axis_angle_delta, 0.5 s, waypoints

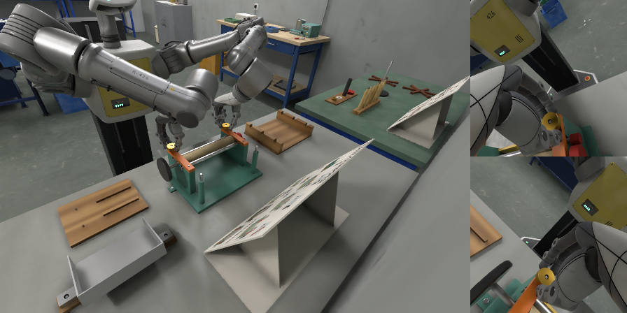R 540 -38 133, 1 -1 -100, -97 -23 0, 21, tips 15 32 134, 26 69 135, 6 70 133, -11 45 61. L 540 182 131, 0 -1 -100, 97 24 0, 22, tips 15 -30 134, 25 -68 134, 7 -68 135, -11 -46 60. Base. Camera 1074 -296 554, -55 56 -62, 67 74 7

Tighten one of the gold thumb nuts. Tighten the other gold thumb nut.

right position: -0.2 -0.4 0.0; rotation: 0.06 0.06 -1.00 10.8; gripper: 2.5; thumb: 0.0 -0.2 0.0; index: 0.0 0.2 0.0; middle: 0.0 0.1 0.0; ring: 0.0 -0.1 0.0
left position: -0.2 -0.6 0.1; rotation: 0.07 -0.01 -1.00 11.0; gripper: 2.5; thumb: 0.0 0.2 0.0; index: 0.0 -0.2 0.0; middle: 0.0 -0.2 0.0; ring: 0.0 0.1 0.1
base: 0.0 0.0 0.0
